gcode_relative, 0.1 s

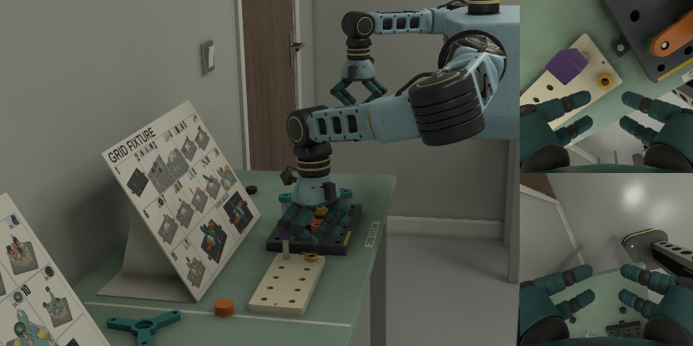R 349 -347 150, 0 0 -100, -97 25 0, 30, tips 19 -23 109, 19 23 109, -19 23 109, -19 -22 109. L 333 334 55, -4 3 -100, -62 -78 1, 33, tips 18 25 109, 19 -25 110, -19 -25 110, -19 25 110. Base. Camera 89 1582 596, 26 -92 -30, -97 -25 -5

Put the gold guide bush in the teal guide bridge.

T2 G91 G1 X-0.2 Y0.0 Z-2.3 A0.0 B0.0 C0.0 S33.4
